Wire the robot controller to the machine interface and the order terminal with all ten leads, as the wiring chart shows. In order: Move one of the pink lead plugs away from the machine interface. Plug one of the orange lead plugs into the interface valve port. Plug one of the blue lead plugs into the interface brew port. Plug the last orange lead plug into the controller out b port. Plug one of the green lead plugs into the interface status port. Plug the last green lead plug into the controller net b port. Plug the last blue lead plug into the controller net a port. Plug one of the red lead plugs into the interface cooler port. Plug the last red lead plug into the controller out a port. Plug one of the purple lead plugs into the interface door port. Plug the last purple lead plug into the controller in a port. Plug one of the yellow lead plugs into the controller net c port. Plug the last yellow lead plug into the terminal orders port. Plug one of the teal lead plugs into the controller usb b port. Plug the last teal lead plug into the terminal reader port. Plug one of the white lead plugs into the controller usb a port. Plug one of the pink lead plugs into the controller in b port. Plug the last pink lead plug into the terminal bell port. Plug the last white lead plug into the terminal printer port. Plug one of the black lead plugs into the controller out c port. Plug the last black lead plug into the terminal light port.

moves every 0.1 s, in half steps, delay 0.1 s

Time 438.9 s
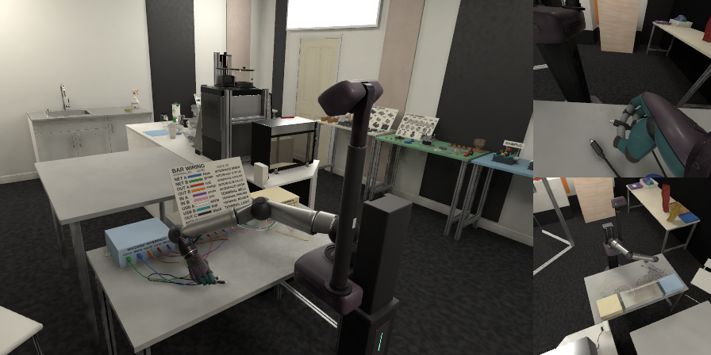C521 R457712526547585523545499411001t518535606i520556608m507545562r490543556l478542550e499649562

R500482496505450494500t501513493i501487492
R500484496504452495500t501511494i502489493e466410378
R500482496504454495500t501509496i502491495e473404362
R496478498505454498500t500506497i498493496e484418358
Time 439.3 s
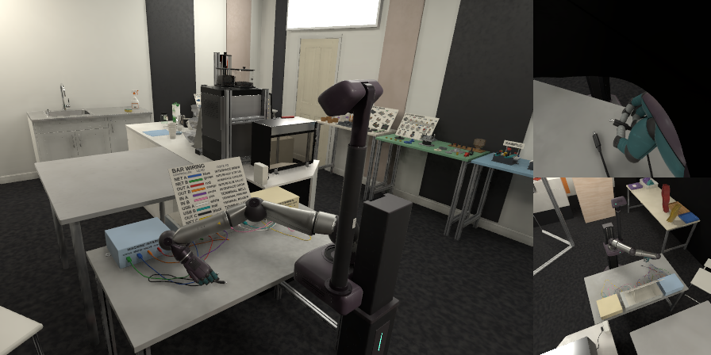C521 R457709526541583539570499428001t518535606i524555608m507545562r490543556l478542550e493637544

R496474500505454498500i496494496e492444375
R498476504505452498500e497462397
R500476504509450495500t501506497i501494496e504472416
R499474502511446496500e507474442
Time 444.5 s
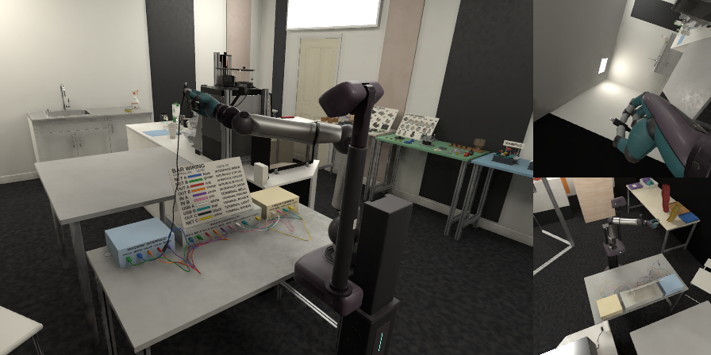C521 R430530536411462474472500596000t519535606i519556608m507545562r490543556l478542550e570563524

hold
R504498502
hold
hold
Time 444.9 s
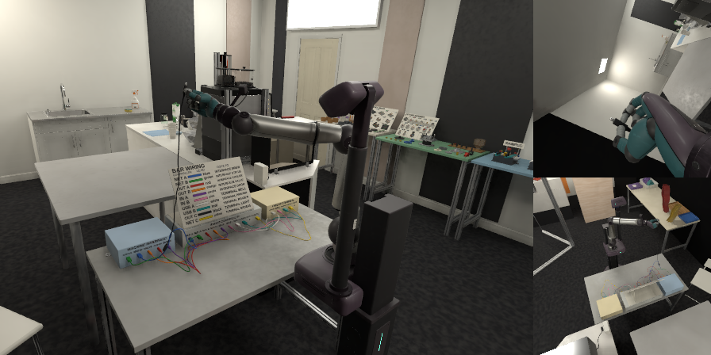C521 R430530537411462474472500596000t519535606i519556608m507545562r490543556l478542550e570563524

hold
hold
hold
R504492500
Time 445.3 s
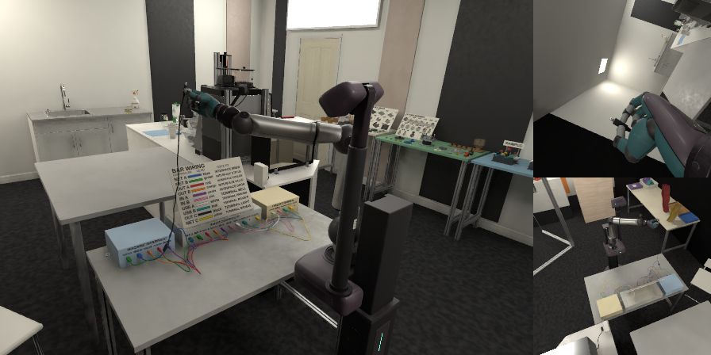C521 R430530537411462474472500596000t519535606i519556608m507545562r490543556l478542550e570563524

R504488500
R504484500
R504486502
R505484503
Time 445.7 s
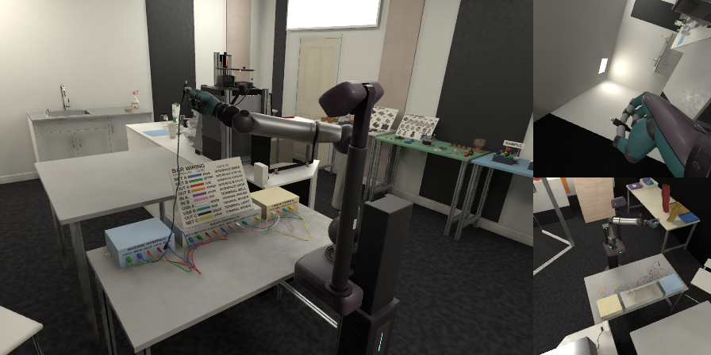C521 R430528537411462474472500596000t519535606i519556608m507545562r490543556l478542550e570563524

R505484503
R505484503
R504486502
R504486502
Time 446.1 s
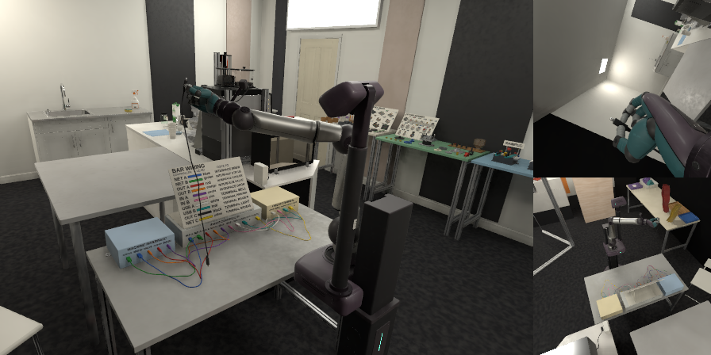C521 R430525537411462474472500596000t519535606i519556608m507545562r490543556l478542550e570563524

R504484500t501511494i502488492
R504484500t500507497i501492495
R503484499t500505497i501493495
R502486501
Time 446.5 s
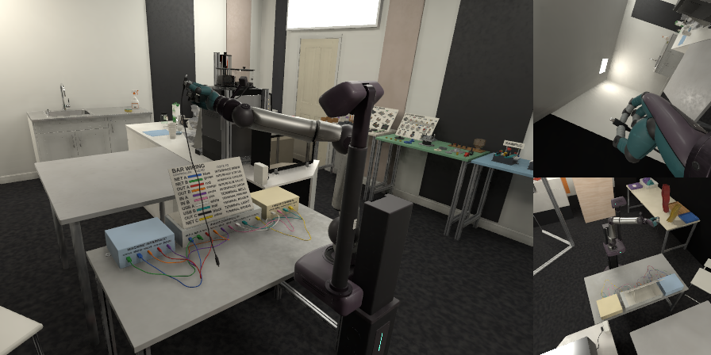C521 R430523537411462474472500596000t519535606i519556608m507545562r490543556l478542550e569563524

R504484502
R504486502i501494496
R504484500
R504484500
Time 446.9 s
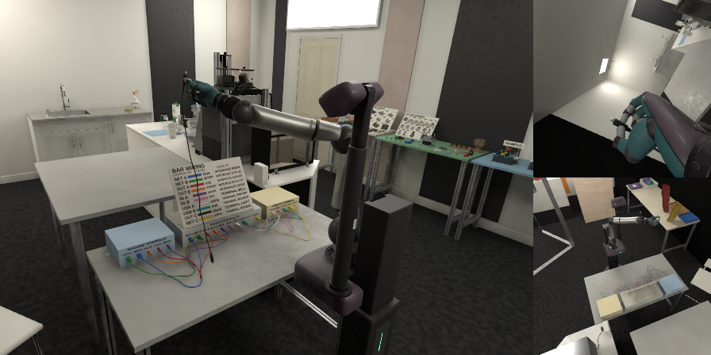C521 R430521537411462474472500596001t519535606i519556608m507545562r490543556l478542550e568563524

R504484500
R504486502
R504484502
R504484502
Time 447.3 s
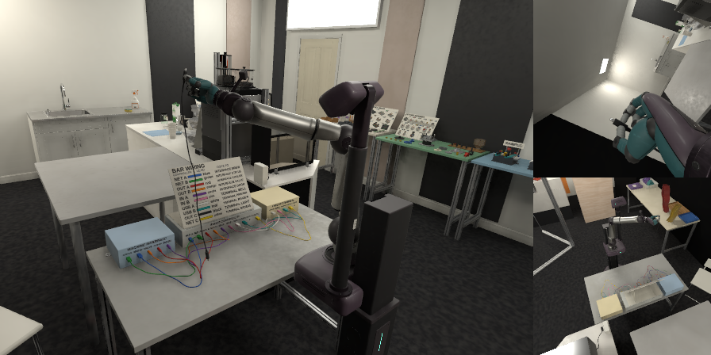C521 R430518537411462474472500596001t519535606i519556608m507545562r490543556l478542550e568563524

R504484502
R504484502
R504484502
R504484502
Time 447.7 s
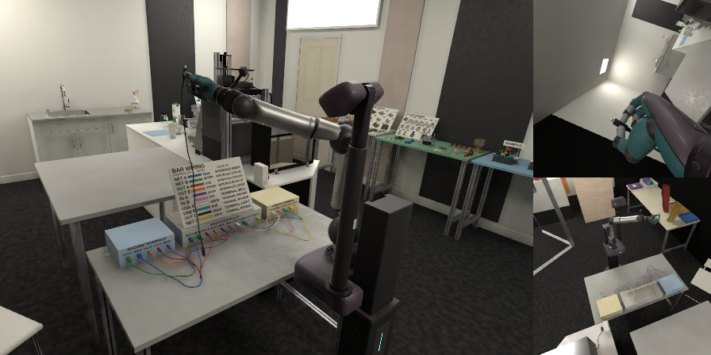C521 R430515537411462474472500596001t519535606i519556608m507545562r490543556l478542550e567563524

R504484500
R504482500
R503482499
R502484501
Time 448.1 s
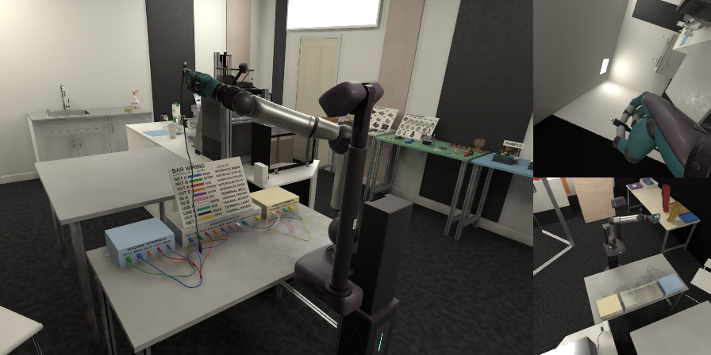C521 R430513537411462474472500596001t519535606i519556608m507545562r490543556l478542550e566563524

R502484501
R504486502
R504484502e493502492
R504484502
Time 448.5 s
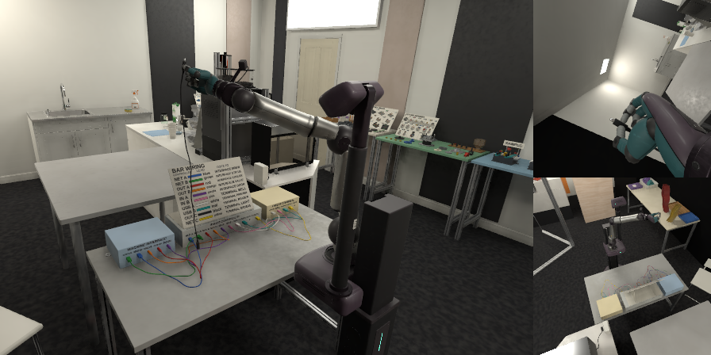C521 R430510538411462474472500596001t519535606i519556608m507545562r490543556l478542550e565563523

R503484499
R504484502
R503484503
R504486502
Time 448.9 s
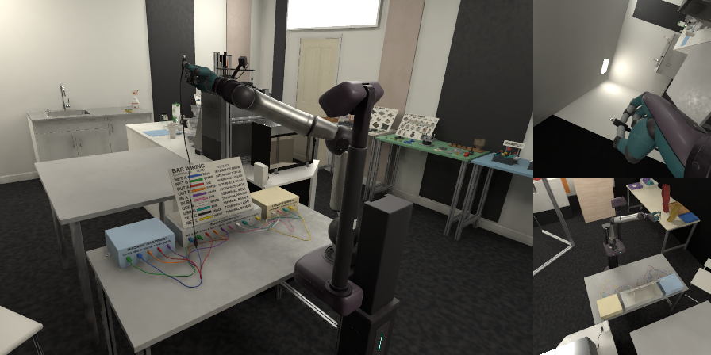C521 R429508538411462474472500596001t519535606i519556608m507545562r490543556l478542550e564564523

R504486502
R504486502
R504486502
R503486499
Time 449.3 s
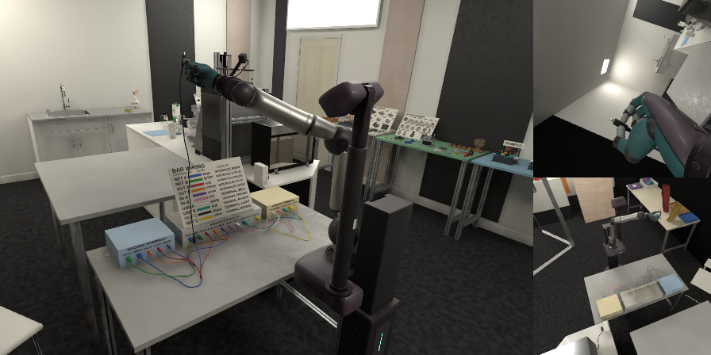C521 R429505538411462474472500596001t519535606i519556608m507545562r490543556l478542550e562564523

R503486499
R504486500
R504486500
R504486500
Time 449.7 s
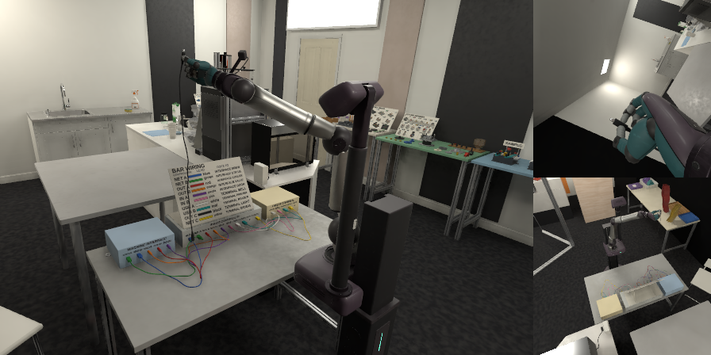C521 R429503538411462474472500596001t519535606i519556608m507545562r490543556l478542550e561564523

R504484502
R504484502
R504486502
R504484500
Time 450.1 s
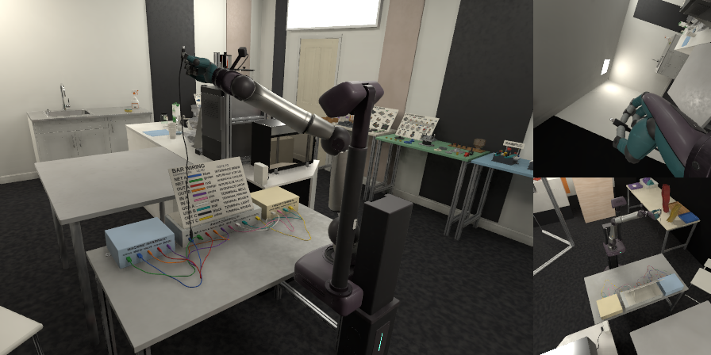C521 R429501538411462474472500596001t519535606i519556608m507545562r490543556l478542550e560564524

R504484500
R505484503
R505484503
R505484503
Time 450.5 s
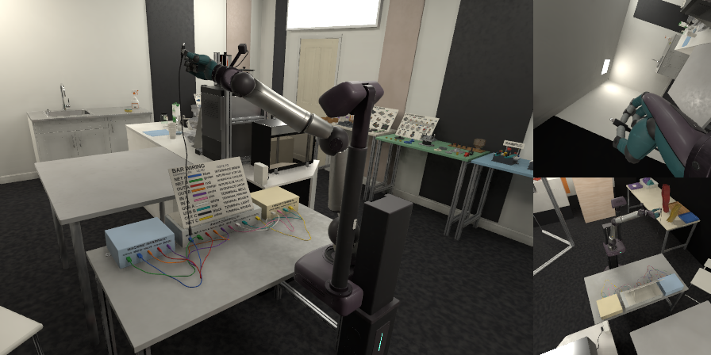C521 R429499538411462474472500596001t519535606i519556608m507545562r490543556l478542550e558565524

R504484500
R504484502
R504484502
R503484503
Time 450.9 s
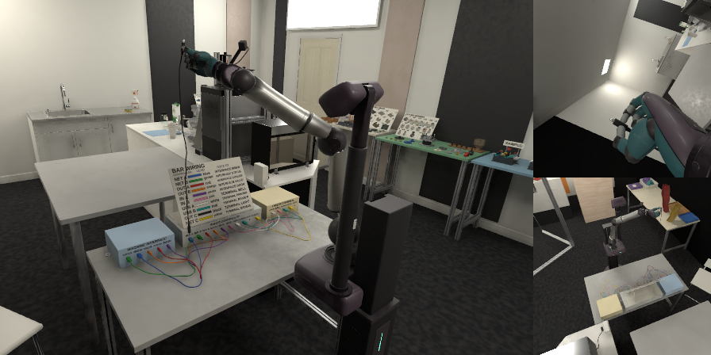C521 R429496538411462474472500596001t519535606i519556608m507545562r490543556l478542550e557565524

R504484502
R504484502
R504486500
R504490500
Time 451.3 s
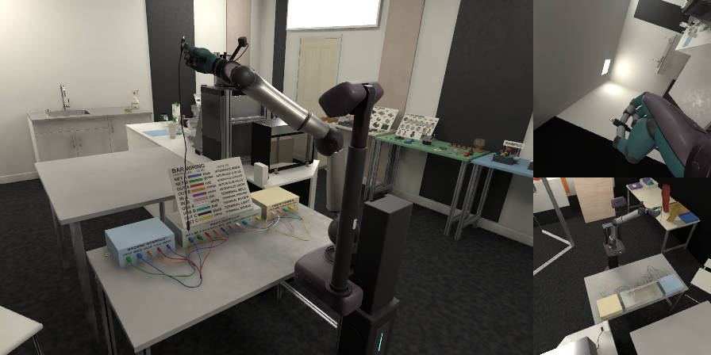C521 R429493539411462474472500596001t519535606i519556608m507545562r490543556l478542550e555566525

hold
hold
hold
hold
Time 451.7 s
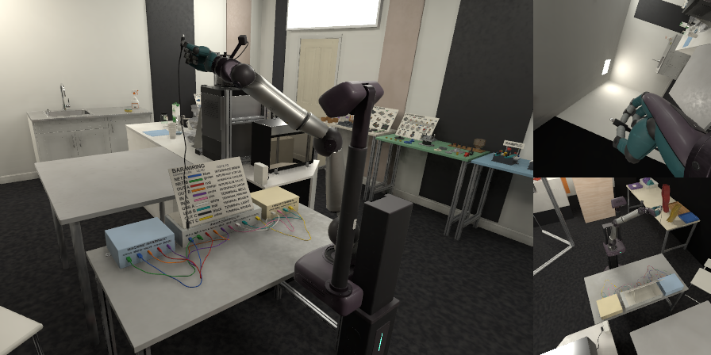C521 R429493539411462474472500596001t519535606i519556608m507545562r490543556l478542550e554566525

hold
hold
hold
hold
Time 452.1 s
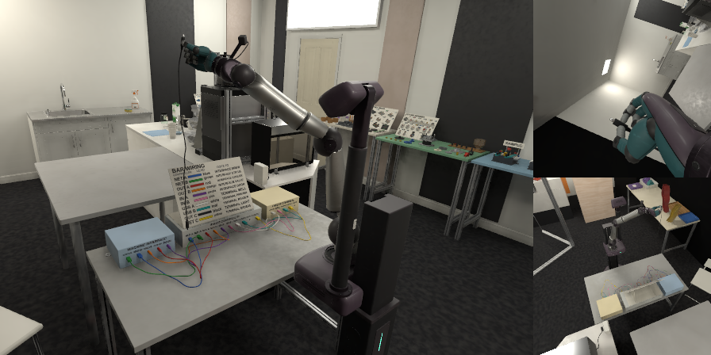C521 R429493539411462474472500596001t519535606i519556608m507545562r490543556l478542550e554566525

hold
Rt499505498i501493495
hold
hold
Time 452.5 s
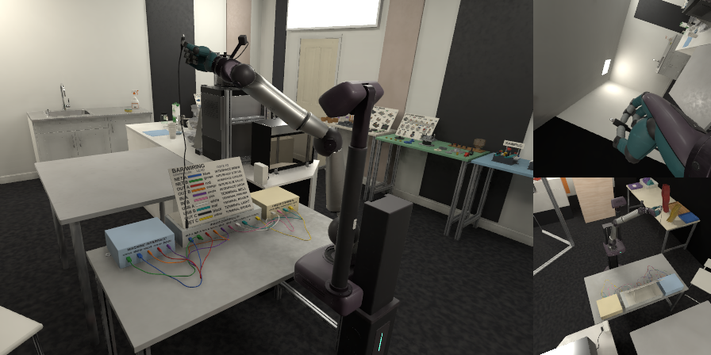C521 R429493539411462474472500596001t518534606i519556607m507545562r490543556l478542550e554566525

hold
hold
hold
hold
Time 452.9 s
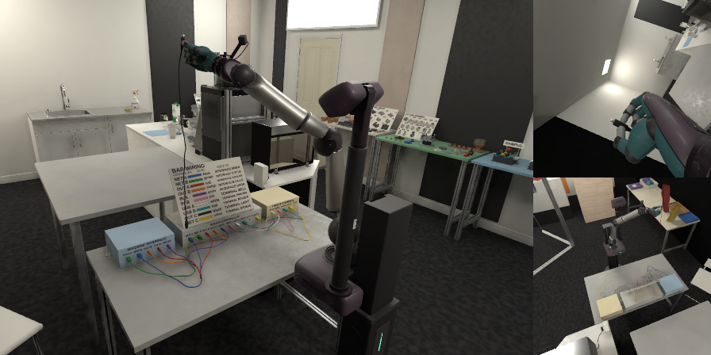C521 R429493539411462474472500596001t518534606i519556607m507545562r490543556l478542550e554566525

hold
hold
hold
hold
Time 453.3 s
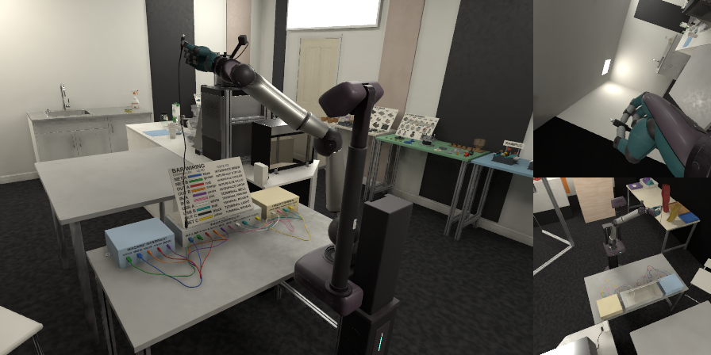C521 R429493539411462474472500596001t518534606i519556607m507545562r490543556l478542550e554566525

hold
hold
Re498502514
Re496502522
R504498502e496502527
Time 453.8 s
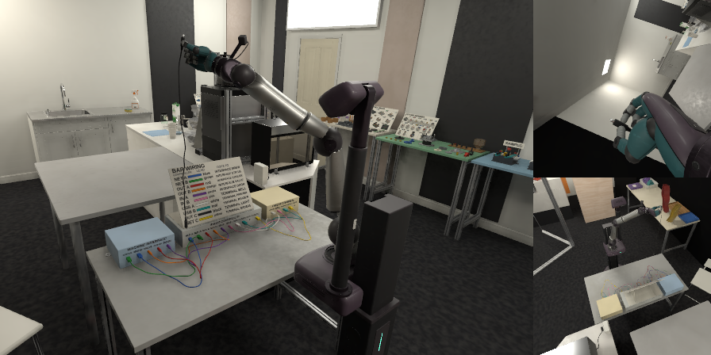C521 R429493539411462474472500596001t518534606i519556607m507545562r490543556l478542550e554566527

Re495502524
Re495502524
Re495504526
Re493504525
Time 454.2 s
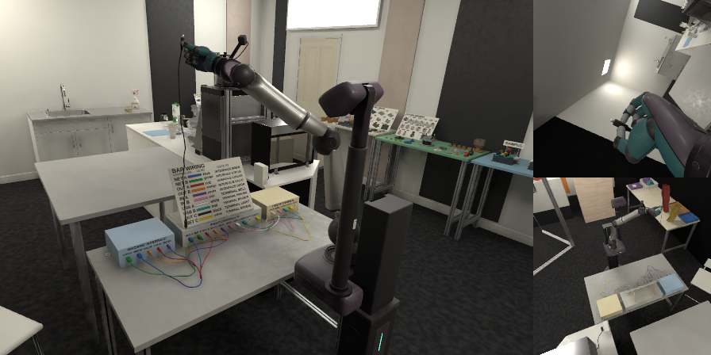C521 R429493539411462474472500596001t518534606i519556607m507545562r490543556l478542550e553566531

Re492506527
Re490506526
Re489508528
Re489508528
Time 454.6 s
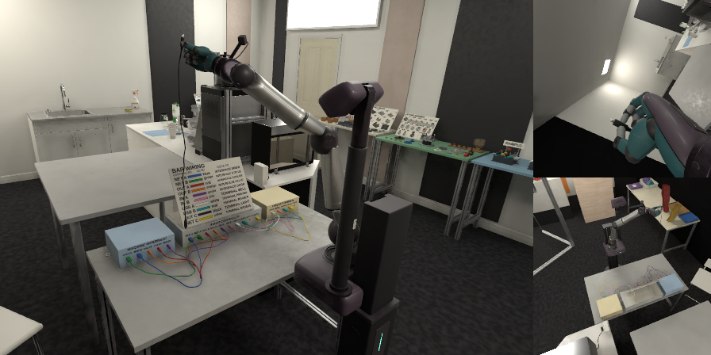C521 R429493539411462474472500596001t518534606i519556607m507545562r490543556l478542550e552567536

Re487510529
Re484510530
R507502508500500500500
R510506522e509502524
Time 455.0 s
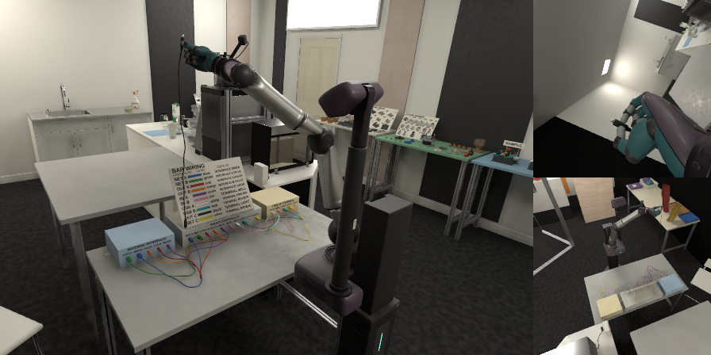C521 R429493539411462474472500596001t518534606i519556607m507545562r490543556l478542550e550569541

R519514540501502498500e530496521
R527524556502502496500
R538528566502502496500
R544530571502502496500
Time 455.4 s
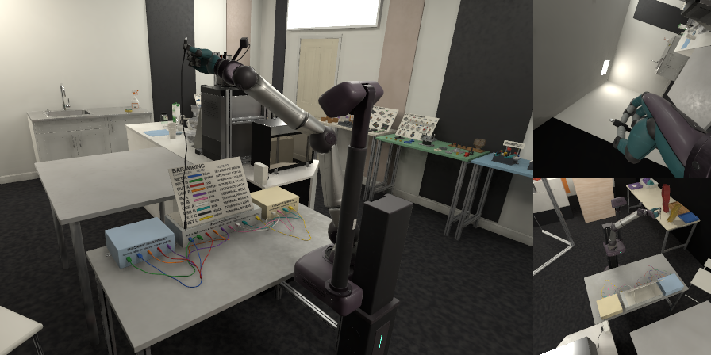C521 R431496547410464475473500596001t518534606i519556607m507545562r490543556l478542550e558567545

R550526574502504496500t500506497i502492495
R554526578t500506498i501493496
R556526579499504497500i502492495
R556528574i501493496
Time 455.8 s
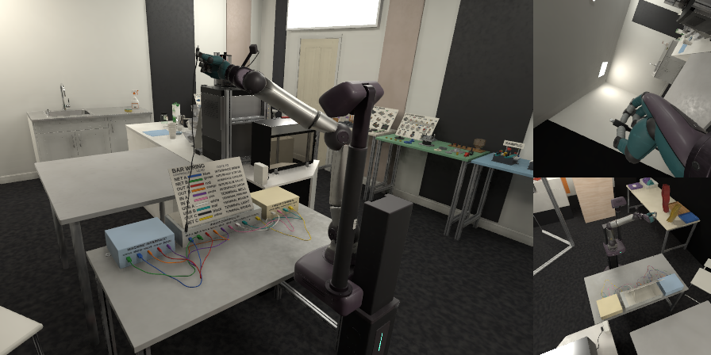C521 R439501561409465476475500597001t518534606i519556608m507545562r490543556l478542550e571564542

R554526569501502498500e550492464
R553526566501502498500e544494472
R553524566502504496500
R553522566
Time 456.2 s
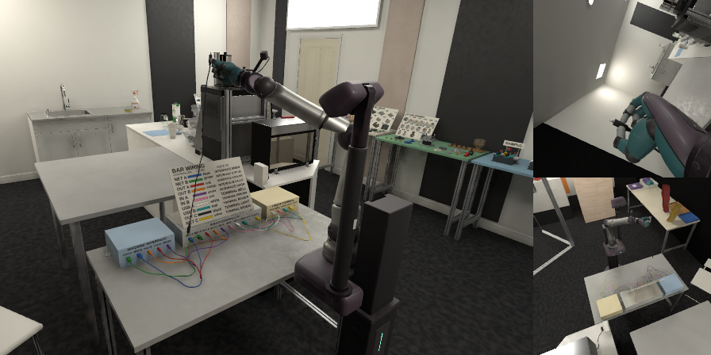C521 R448506573408467478476500597001t518534606i519556608m507545562r490543556l478542550e580563537

R557520566
R565522570500502500500
R580526583501504498500
R597530596
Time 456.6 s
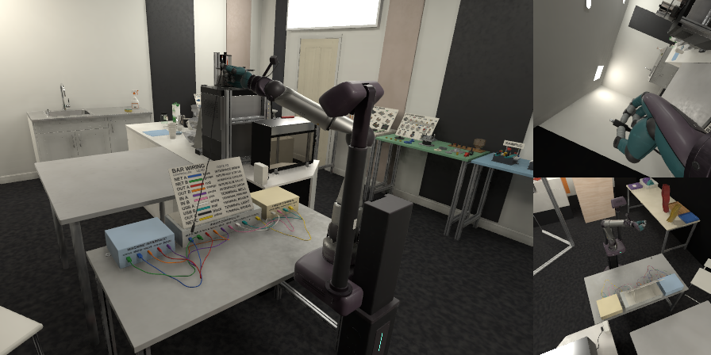C521 R458511585408468479478500598001t518534606i519556608m507545562r490543556l478542550e589565544

R611530602501504498500
R619530599
R617528594500504500500t501507496i502492494e590568586
R617528590t501509495i502490493e584574576
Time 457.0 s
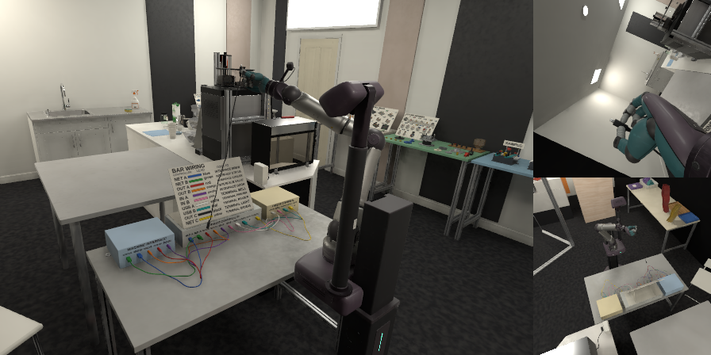C521 R477516604407469481480500598001t518534606i519556608m507545562r490543556l478542550e606576561

R622528583500504500500t501511494i503489492e583582569
R631530574t500507497i502492495e584592565
R640530565500504500500t500506497i502493495
R641530552501504498500t500508496i502491494
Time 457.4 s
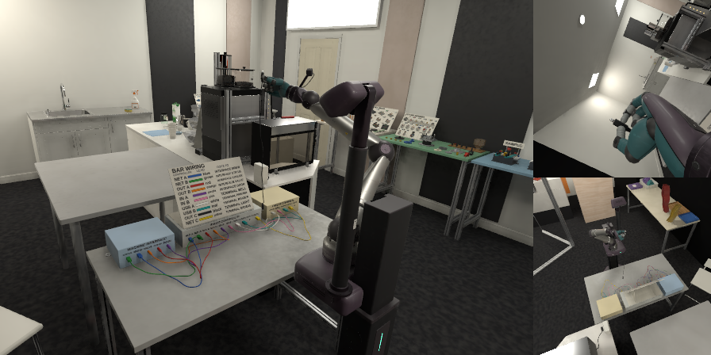C521 R499522619406469484483500599001t518534606i519556607m507545562r490543556l478542550e621591572

R640532541501504498500t501510495i502490493
R639534533501504498500t501512494i502488492e573598518
R640536530501504498500t501513493i502487491e566594509
R645534530502504496500t501515492i501486490e559592505
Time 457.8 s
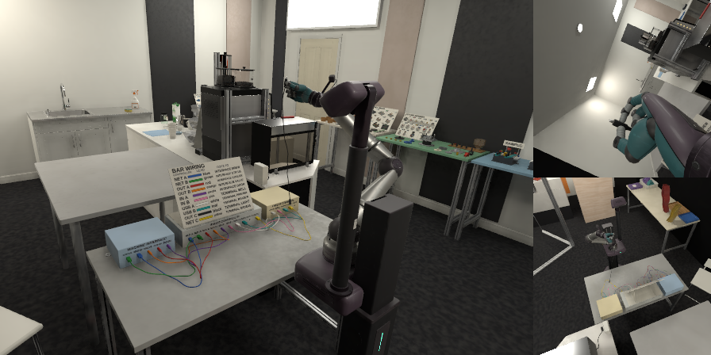C521 R524528628406469487486500599001t518535606i520556607m507545562r490543556l478542550e635608576

R649532531501504494500e549588503
R650532532502504490500e546568486
R652530533501504487500e541552479
R652528533502504486500e531540481
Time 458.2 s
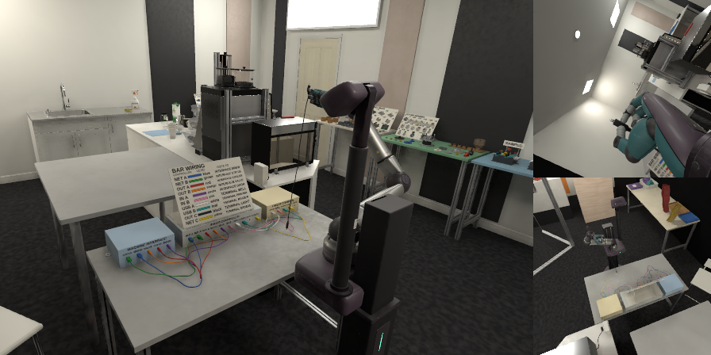C521 R551535634404473489489500599001t518535606i519556607m507545562r490543556l478542550e644622574

R649530531501504483500e523538489
R640532530502504481500e518520484
R625528529502504481500e515498476
R605520526503504484500e507486479
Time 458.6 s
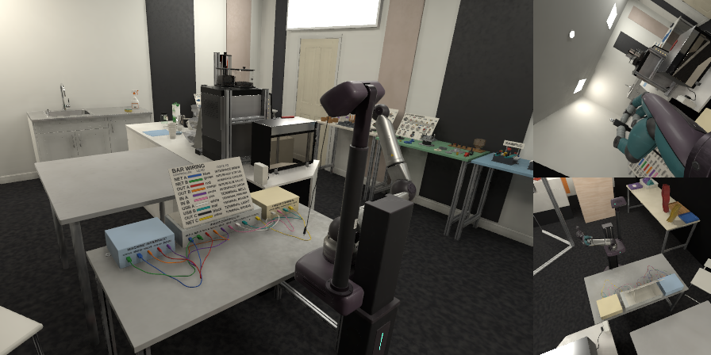C521 R577541641402483492492500600001t518535606i519556607m507545562r490543556l478542550e648626571

R584512523501502487500
R568508520501502489500t501511494i503488492
R560506519501502489500t500506497i501492495
R548506516501502489500t500505498i501493496
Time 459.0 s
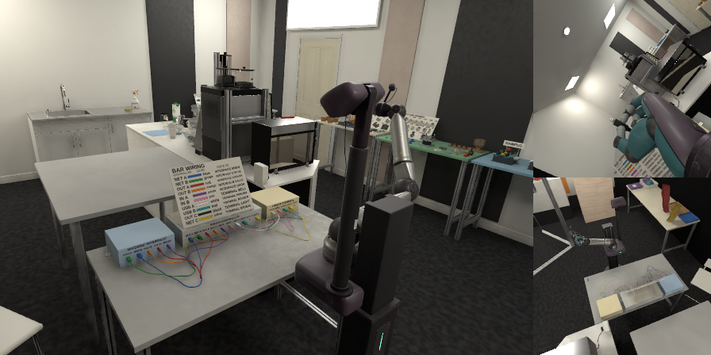C521 R593544646401491493493500600001t518535606i519556607m507545562r490543556l478542550e647623570

R530502507
hold
hold
hold
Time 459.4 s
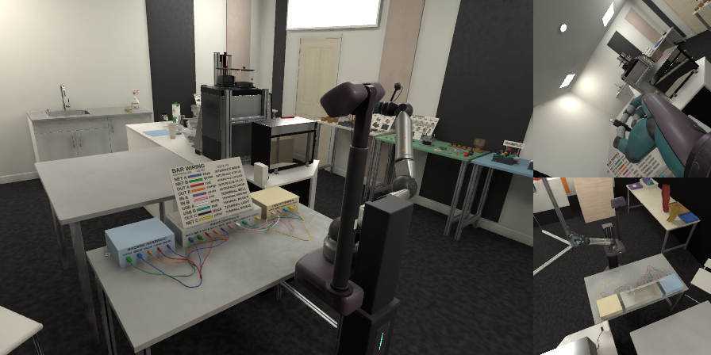C521 R598544648400495494494500600001t518534606i519556608m507545562r490543556l478542550e646621571

hold
hold
R495498497
R493498497
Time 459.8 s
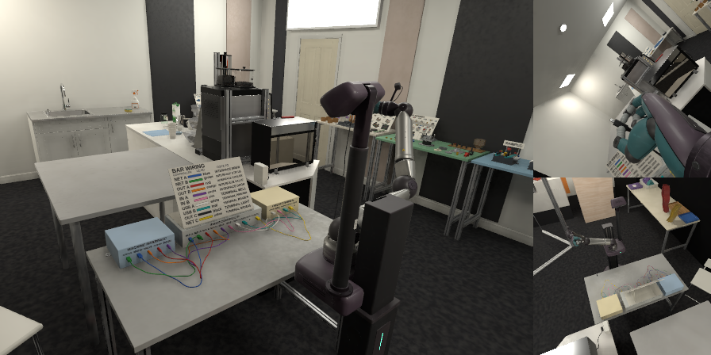C521 R598544648400495494494500600001t518534606i519556608m507545562r490543556l478542550e646621571

hold
hold
hold
hold
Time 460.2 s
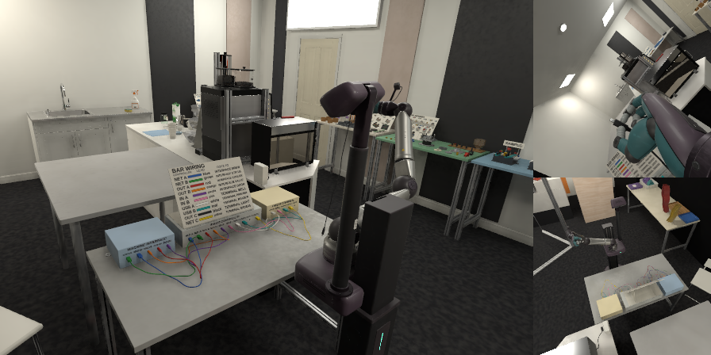C521 R597544647400495494494500600001t518534606i519556608m507545562r490543556l478542550e646621571

hold
R513516506500502496500
R525536512501502494500e511506490
R529558513502502492500e522522477
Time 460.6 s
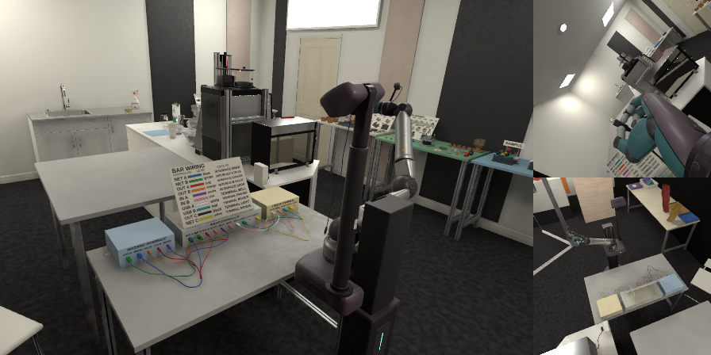C521 R599546648400496494494500600001t518534606i519556608m507545562r490543556l478542550e646622570

R516568508e528536478
R479564503500500496500
R439558498
R401560494
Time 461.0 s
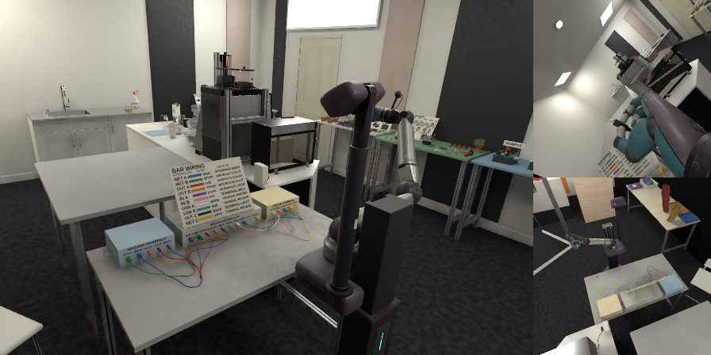C521 R600557650400499495495500600001t518534606i519556608m507545562r490543556l478542550e651629567

R381568491
R373572490
R369572488501500498500e509532495
R370572486e504526500
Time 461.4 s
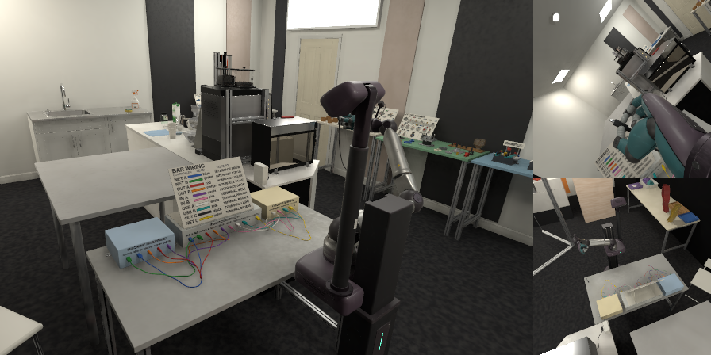C521 R579570649400500495495500600001t518534606i519556608m507545562r490543556l478542550e653637567

R371574484e498520508
R371576484499500497500
R368578485500500496500
R366582489500500496500
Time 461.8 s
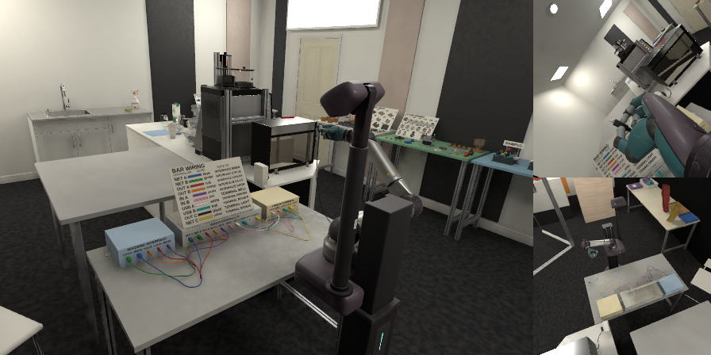C521 R556583647400501495495500600001t518534606i519556608m507545562r490543556l478542550e653640568

R366586489500500496500e484462515
R372588491501502494500t501508497i502492495e483436508
R381588491500502491500t501509496i502490494e475398497
R405582491501504489500t501511495i503489493
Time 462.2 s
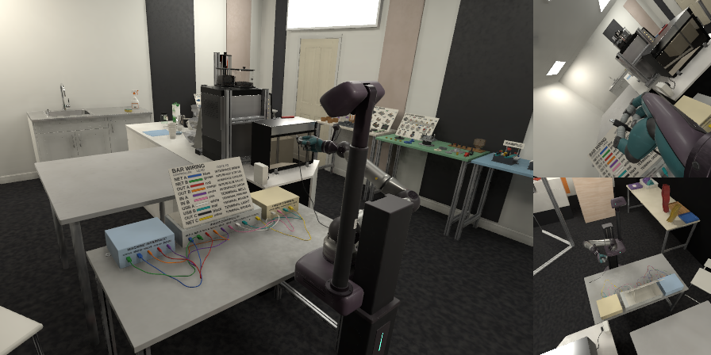C521 R532599645400505495495500600001t518535606i519556608m507545562r490543556l478542550e650630570

R428576493499506488500t501512493i503488491
R443572494499508488500t501514492i503486490
R451572493499508488500t501515492
R457576493500508487500
